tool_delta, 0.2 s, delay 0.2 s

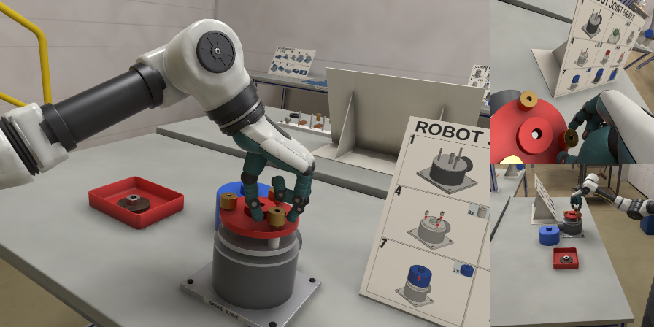R 58 234 477, 0 100 -1, 99 0 11, 18, tips 15 24 124, 15 70 125, 6 44 73, -10 40 64, -21 39 59. Base. Camera 387, 3 33 94, 100 -8 0

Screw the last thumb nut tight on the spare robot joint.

R500501499499501420501t500500500i500499500m500500501r500500502l500500501 B500500500
